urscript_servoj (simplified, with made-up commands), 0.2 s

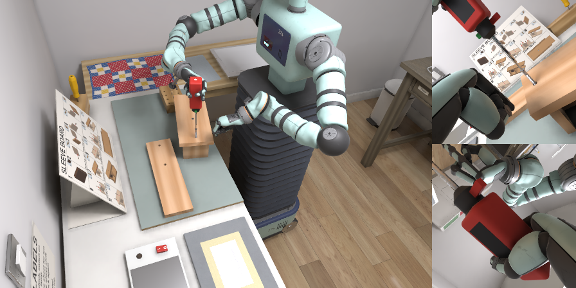R joints 68 28 -61 85 -40 40 4, 463 150 1196, 47 88 -6, -88 47 1, 18, tips 12 26 102, 17 68 109, 3 46 104. L joints 38 68 -68 141 22 -84 117, 385 178 1021, 34 -13 -93, -93 6 -35, 0, tips 18 -37 68, 14 -40 105, 6 -36 63. Torso joints 369. Base. Camera 803 979 1867, -33 -63 -70, -91 42 5
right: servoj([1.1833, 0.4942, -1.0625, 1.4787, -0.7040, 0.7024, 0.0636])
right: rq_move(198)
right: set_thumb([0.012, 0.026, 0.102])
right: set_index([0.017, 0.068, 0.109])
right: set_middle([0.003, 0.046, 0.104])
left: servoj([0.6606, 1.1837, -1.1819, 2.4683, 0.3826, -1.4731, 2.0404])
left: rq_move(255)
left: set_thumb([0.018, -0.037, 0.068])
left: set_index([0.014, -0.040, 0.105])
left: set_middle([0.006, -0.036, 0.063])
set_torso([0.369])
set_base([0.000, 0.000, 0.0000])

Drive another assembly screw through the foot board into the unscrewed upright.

right: servoj([1.1821, 0.4958, -1.0646, 1.4777, -0.7047, 0.7046, 0.0628])
right: rq_move(245)
right: set_thumb([0.018, 0.063, 0.082])
right: set_index([0.016, 0.051, 0.107])
right: set_middle([0.004, 0.037, 0.101])
left: set_index([0.014, -0.041, 0.105])
set_base([0.000, 0.000, -0.0002])
